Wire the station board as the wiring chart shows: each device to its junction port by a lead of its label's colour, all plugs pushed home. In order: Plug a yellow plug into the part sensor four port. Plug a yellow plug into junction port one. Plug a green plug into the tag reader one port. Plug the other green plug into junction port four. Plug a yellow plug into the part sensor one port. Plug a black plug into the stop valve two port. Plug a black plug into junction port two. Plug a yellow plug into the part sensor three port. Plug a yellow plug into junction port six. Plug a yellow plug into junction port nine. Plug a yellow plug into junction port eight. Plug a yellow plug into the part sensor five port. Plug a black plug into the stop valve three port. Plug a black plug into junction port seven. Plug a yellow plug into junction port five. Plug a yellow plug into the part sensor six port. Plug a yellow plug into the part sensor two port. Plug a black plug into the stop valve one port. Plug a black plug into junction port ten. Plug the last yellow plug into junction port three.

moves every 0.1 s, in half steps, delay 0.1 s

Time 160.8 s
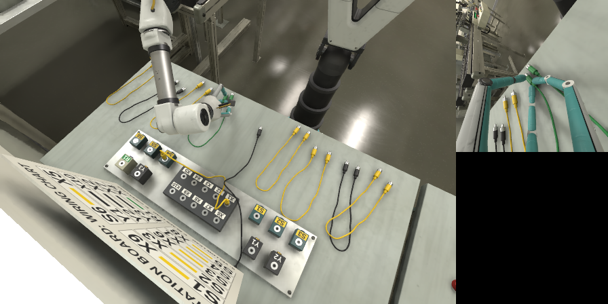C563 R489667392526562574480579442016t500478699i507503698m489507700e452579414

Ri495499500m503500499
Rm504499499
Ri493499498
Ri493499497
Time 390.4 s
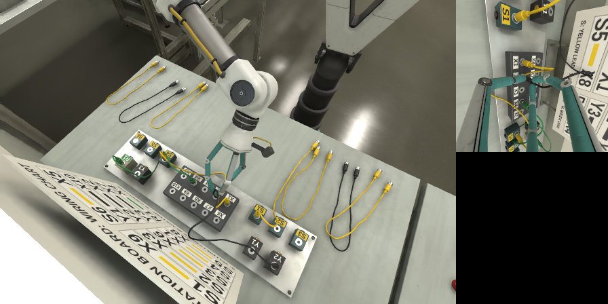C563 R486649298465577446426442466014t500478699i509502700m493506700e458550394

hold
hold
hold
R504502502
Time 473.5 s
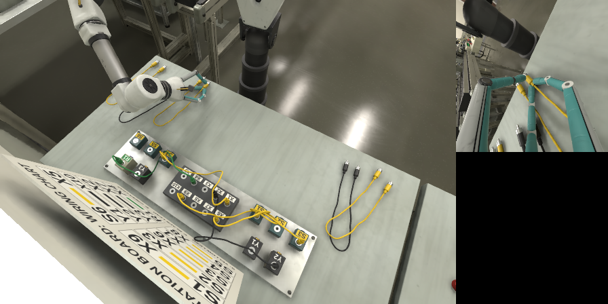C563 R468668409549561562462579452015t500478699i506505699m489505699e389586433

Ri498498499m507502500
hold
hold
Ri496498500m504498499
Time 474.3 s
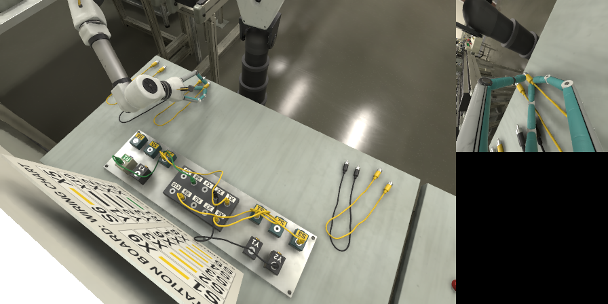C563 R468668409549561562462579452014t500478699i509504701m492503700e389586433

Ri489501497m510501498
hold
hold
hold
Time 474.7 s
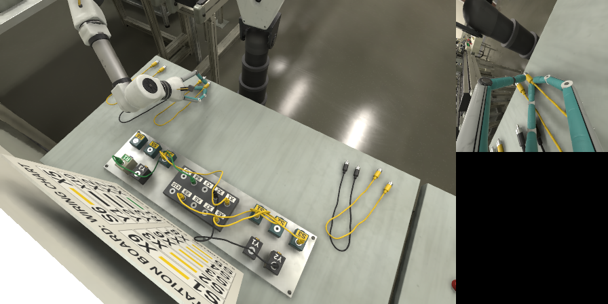C563 R468668409549561562462579452014t500478699i509504701m492504700e389586433

hold
R501486494
R497468486498500502500
R497440474487500509500
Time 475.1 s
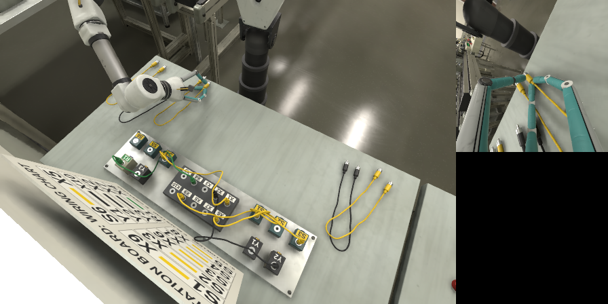C563 R468667409549561562462579452014t500478699i508505701m492504700e389586433

R497420466476500518500
R498410456469500525500
R499410450467502527500
R502414442465502525500
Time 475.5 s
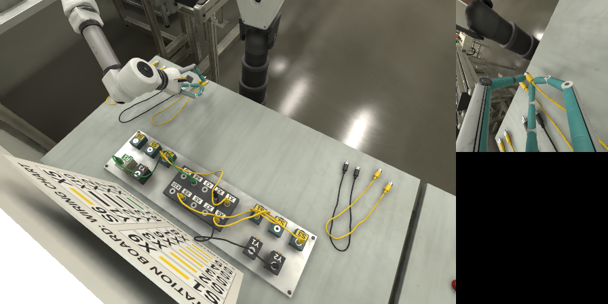C563 R466657403544571554456570444014t500478699i508506701m492504701e387577434

R504420436465502525500
R511426431465500525500
R515434427465500527500e515432469
R518442421465502527500e518434466
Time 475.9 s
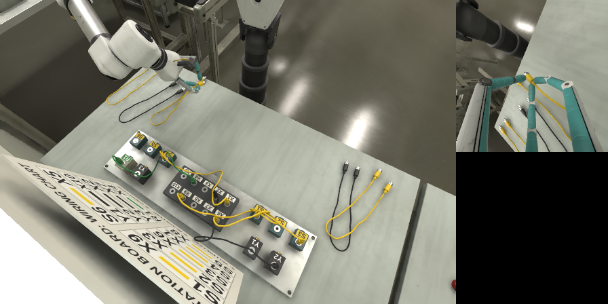C563 R466643389531588535445547431014t500478699i508506701m492504701e388563430

R520448418465502525500e524436460
R523460416465502525500
R525462410465502525500
R529470410463502526500
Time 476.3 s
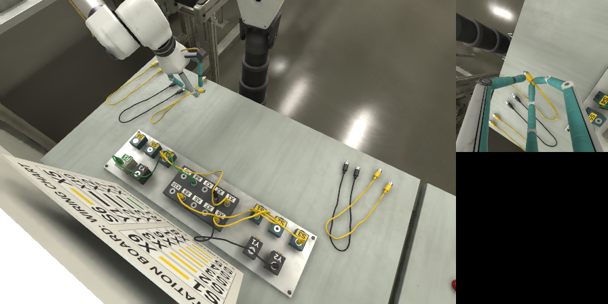C563 R468636376519596519440527425014t500478699i508506701m492504701e391555424

R533474413463502526500
R535480413463502526500
R533484413463502526500
R533490411465502527500e558456444
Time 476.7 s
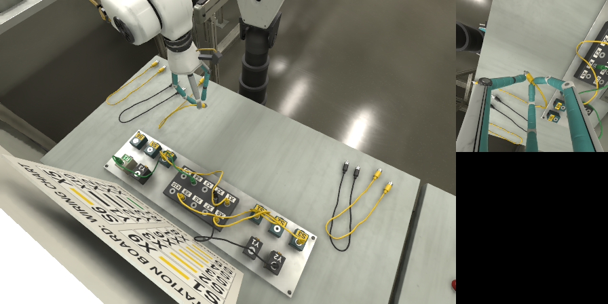C563 R471632359505600498437501423015t500478699i508506701m492504701e399547414

R533494411463502526500
R531500411463502524500
R529504410463500524500
R525508410463500524500
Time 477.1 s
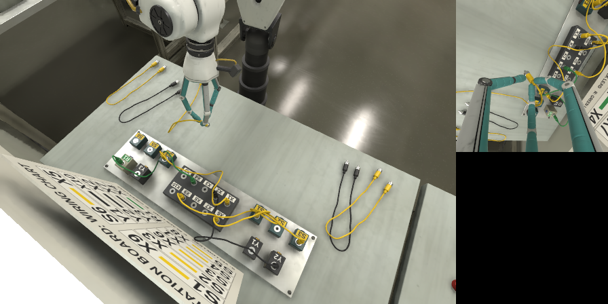C563 R476631343489597478437476426015t500478699i508507701m492504701e410540404

R523512410465500527500
R517518407463502526500
R511522407465502527500
R506526402472502519500
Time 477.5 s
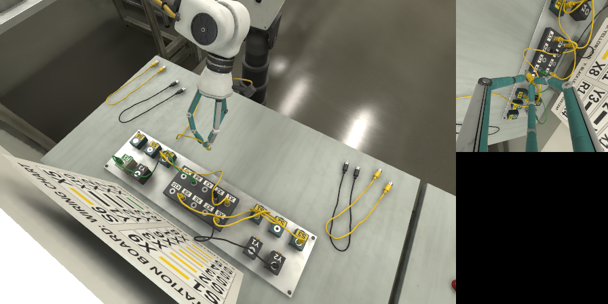C563 R478633326476588459442453433015t500478699i508507701m492504701e423538394

R498526399480500514500
R484532396489500507500
R472538399
R467542412
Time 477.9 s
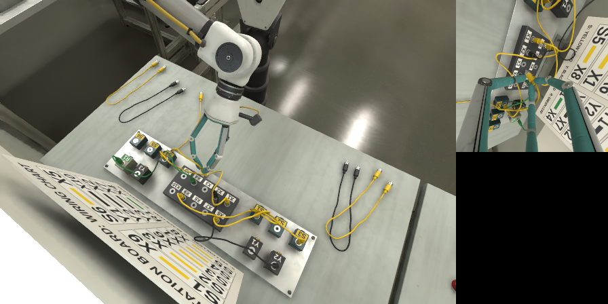C563 R477637308467579448447439441015t500478699i508507701m492504701e432542386

R467538428
R475530451
R483520468
R492510481
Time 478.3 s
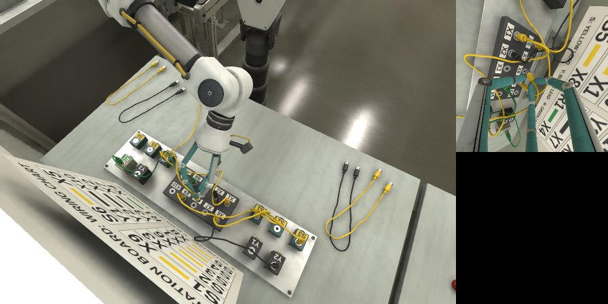C563 R472644294467579448447439441015t500478699i508508701m492503700e434549384

R497504490
hold
R502500500
hold
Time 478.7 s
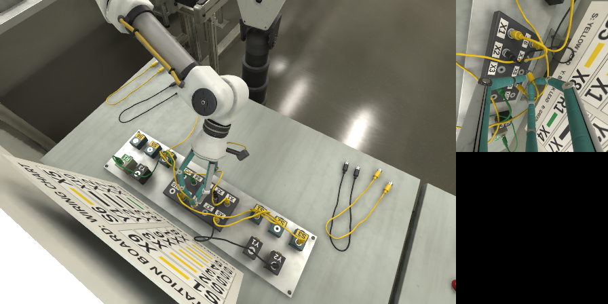C563 R470646291467579448447439441015t500478699i508508701m492503700e434551383

hold
hold
R502498500500498502500
R502498500503492508500
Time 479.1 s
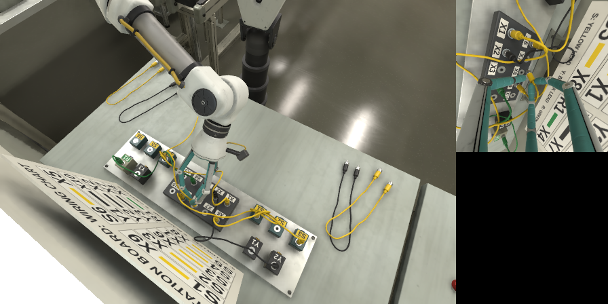C563 R470646291467579448447439441015t500478699i508508701m492503700e434551383

R502498502507482515500
R502498502508476519500
R502498502510474519500
R500498502510474521500
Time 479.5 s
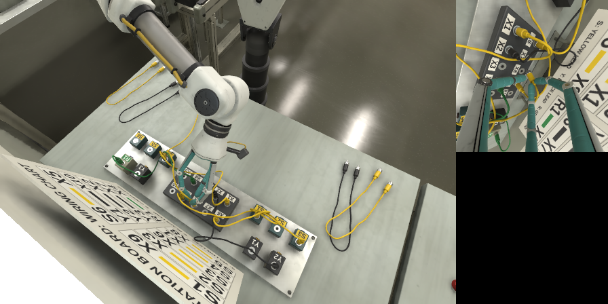C563 R470646292466578447458437434015t500478699i508508701m492503700e435550383

R500498502510474521500
R502500502510472521500
R502500502510472521500
R500502502510474521500
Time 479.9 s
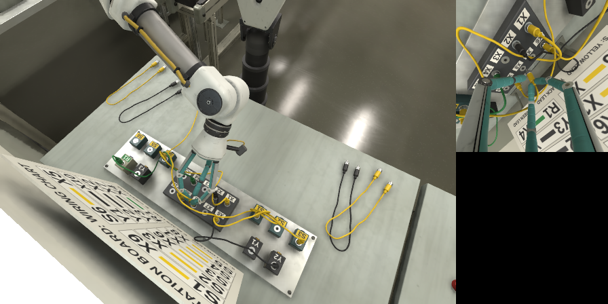C563 R470646292465577446477437426015t500478699i508508701m492503700e436548383

R500502502508476521500
R500504502507482515500
R502506502
R502508502
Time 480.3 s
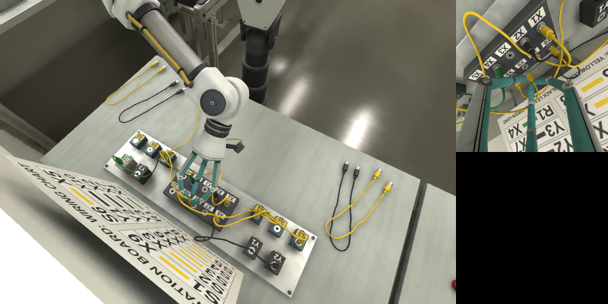C563 R469647292464575445494439421015t500478699i508508701m492503700e437547383

R502508502
R502506502
R504504502
R504504502
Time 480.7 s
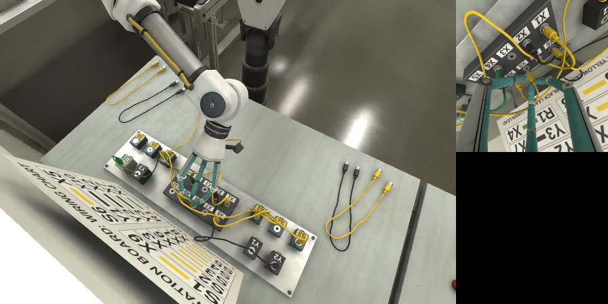C563 R469648292464575445495440421015t500478699i508508701m492503700e437548382

R502504500
R502502500
R502502500
hold
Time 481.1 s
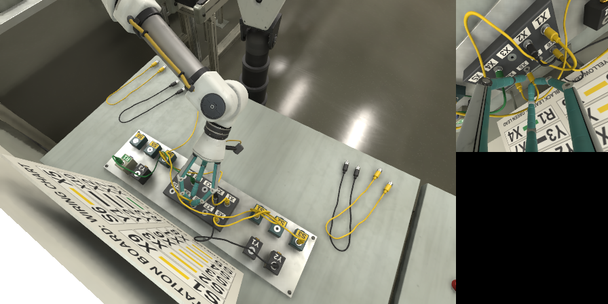C563 R469649292464575445495439421015t500478699i507508701m492503700e437548382

R504502500
R504502500
R504504500
hold
